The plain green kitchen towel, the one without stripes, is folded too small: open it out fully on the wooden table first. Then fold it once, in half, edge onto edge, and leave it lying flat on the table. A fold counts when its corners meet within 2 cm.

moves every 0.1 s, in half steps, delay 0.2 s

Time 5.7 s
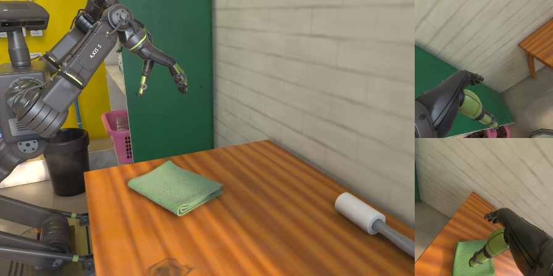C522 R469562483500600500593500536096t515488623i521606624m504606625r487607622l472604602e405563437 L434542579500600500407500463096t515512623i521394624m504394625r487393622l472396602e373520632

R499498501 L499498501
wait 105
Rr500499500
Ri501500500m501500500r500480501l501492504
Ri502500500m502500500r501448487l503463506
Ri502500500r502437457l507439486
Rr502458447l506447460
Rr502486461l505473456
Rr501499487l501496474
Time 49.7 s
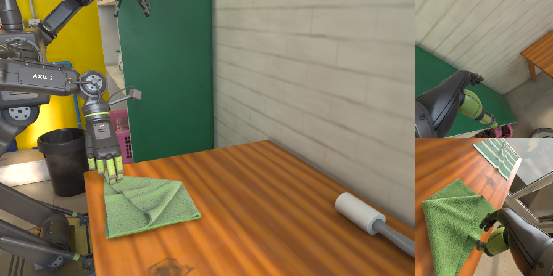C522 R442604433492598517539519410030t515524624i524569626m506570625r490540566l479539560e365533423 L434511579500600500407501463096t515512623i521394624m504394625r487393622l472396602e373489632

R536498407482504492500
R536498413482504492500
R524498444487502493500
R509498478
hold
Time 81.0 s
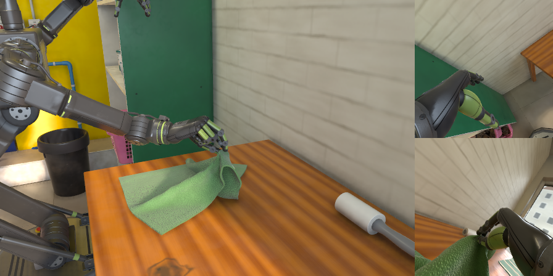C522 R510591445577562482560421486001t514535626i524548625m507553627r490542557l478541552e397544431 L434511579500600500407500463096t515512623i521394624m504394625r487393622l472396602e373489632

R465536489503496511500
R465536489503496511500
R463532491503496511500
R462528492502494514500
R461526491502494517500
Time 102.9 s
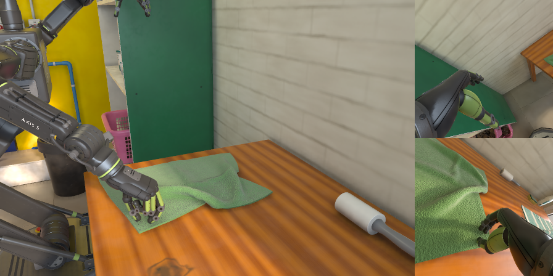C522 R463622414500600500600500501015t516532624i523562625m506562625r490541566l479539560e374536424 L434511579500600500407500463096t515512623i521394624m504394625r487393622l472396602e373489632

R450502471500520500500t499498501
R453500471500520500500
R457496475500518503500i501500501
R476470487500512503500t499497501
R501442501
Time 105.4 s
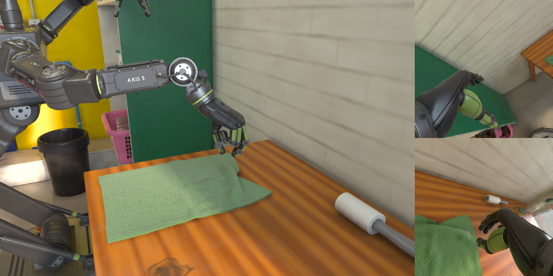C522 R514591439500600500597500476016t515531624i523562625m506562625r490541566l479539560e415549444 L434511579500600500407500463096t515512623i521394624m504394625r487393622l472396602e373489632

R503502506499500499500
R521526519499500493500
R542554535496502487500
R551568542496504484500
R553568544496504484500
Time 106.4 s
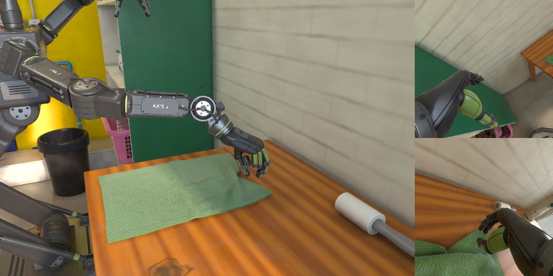C522 R533615452516599496595484474016t515531624i523562625m506562625r490541566l479539560e425560460 L435511579500600500407500463096t515512623i521394624m504394625r487393622l472396602e373489632

R494528500
R506514497497500491500
R518500496495500483500
R523500492493502479500
R524500491493502479500
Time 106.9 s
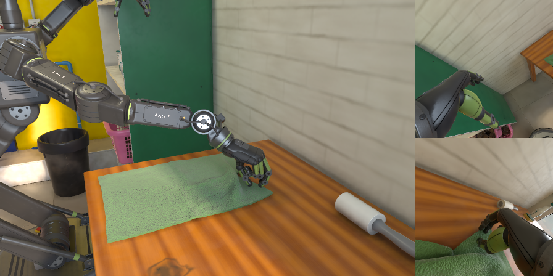C522 R534621452521598494594478474016t515531624i523562625m506562625r490541566l479539560e426564464 L434511579500600500407501463096t515512623i521394624m504394625r487393622l472396602e373489632

R526500489493502479500
R523496492495502480500t500499501
R507476499496502487500
R491454503e477486444
R480444508500496500500t501499500i500501500m500501500
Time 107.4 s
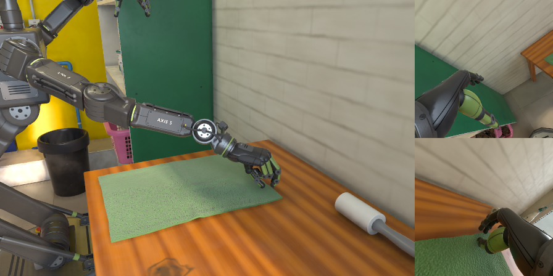C522 R542620450538592489588461474016t515532624i523562625m506562625r490541566l479539560e429566471 L434511579500600500407500463096t515512623i521394624m504394625r487393622l472396602e373489632

R470448523500486506500
R464454537498480513500t500498500i500502500m500502500
R461464546497474517500
R461470549498472518500t500498500i500502500m500502500
R461470549501472518500
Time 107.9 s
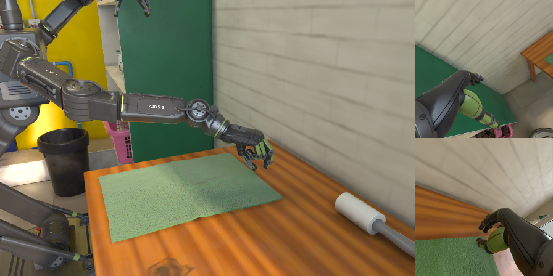C522 R536609454535593491591464482018t515530625i523563625m506563625r490541566l479539560e422561455 L434511579500600500407500463096t515512623i521394624m504394625r487393622l472396602e373489632

R461468549501470518500t500498500i500502500m500502500
R461468549498470518500
R462468550498470518500t500498500i500502500m500502500
R462468550498470518500
R462468550500472517500t500497500i500502500m500502500
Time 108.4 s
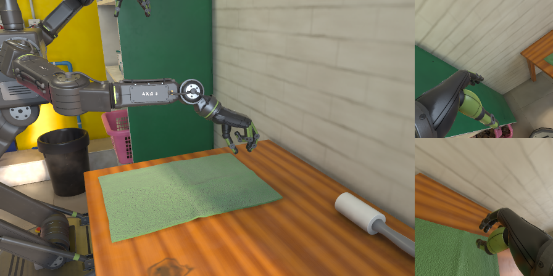C522 R525601469519598497598481510024t515528625i523566625m506566625r490541566l479539560e418555449 L434511579500600500407500463096t515512623i521394624m504394625r487393622l472396602e373489632

R461470549500472517500t500498500
R461470549498472518500t500497500i500502500m500502500
R462470550498472518500m500502500
R468474542500476517500t500499500
R481484524501486510500e508492509
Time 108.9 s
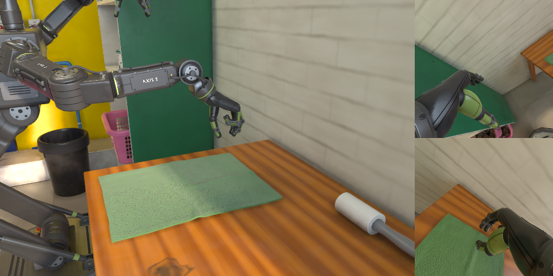C522 R514594482503600498593498536030t515524625i523569625m506569625r490541566l479539560e419552449 L434511579500600500407500463096t515512623i521394624m504394625r487393622l472396602e373489632

R493492510e503494503
Re500496500
R496498501500500500500
hold
hold
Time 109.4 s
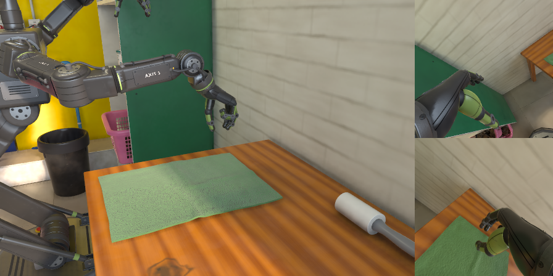C522 R511591486497600499590503544031t515524625i523569625m506570626r490541566l479539560e420550450 L434511579500600500407500463096t515512623i521394624m504394625r487393622l472396602e373489632

R506526524499496499500
R514556550500490497500
R518568560503490497500
R517568558503490497500
R516566557502490496500
R514562553502490496500
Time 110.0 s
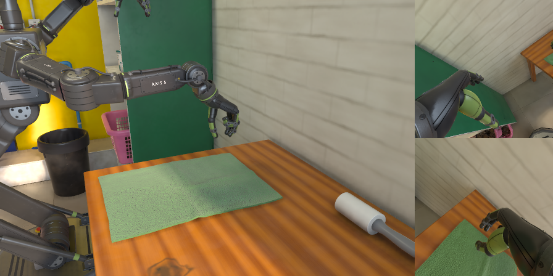C522 R513602495498600499587502549031t515524625i523569625m506570626r490541566l479539560e424555456 L434511579500600500407500463096t515512623i521394624m504394625r487393622l472396602e373489632

R509550536
R502538517
R498530504
R499526501
R497516500
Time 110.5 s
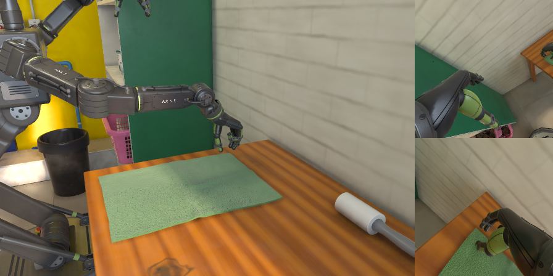C522 R517618506500600500584500555031t515524625i523569625m506570626r490541566l479539560e428562465 L434511579500600500407500463096t515512623i521394624m504394625r487393622l472396602e373489632

R497504503
hold
hold
Rt500506500i500496500m500495500
hold
Rt501506500i500496500m500494500
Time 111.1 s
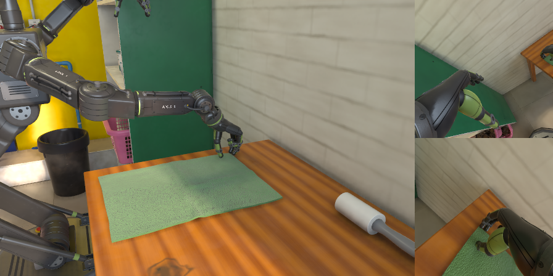C522 R517622506500600500584500555031t514524625i523569625m506570625r490541566l479539560e428564466 L434511579500600500407500463096t515512623i521394624m504394625r487393622l472396602e373489632

Rt501506500i500496501m500494500
Rt500505500i500496501m500494500
Rt500506500i500495500m500494500
R497500500t500507499i500493499m500494499
Rt500507499i500493499m500494499
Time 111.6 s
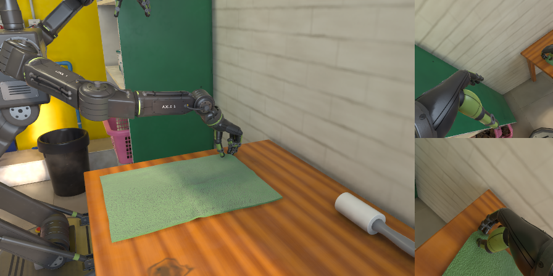C522 R517622506500600500584500555017t515530625i523563626m506562626r490541566l479539560e428564466 L434511579500600500407500463096t515512623i521394624m504394625r487393622l472396602e373489632

Rt500507500i500494500m500494500
Rt500506499i500495500m500495500
Rt500502499i500495500m500494500
Ri500494499m500493499
Ri500493499m500493499
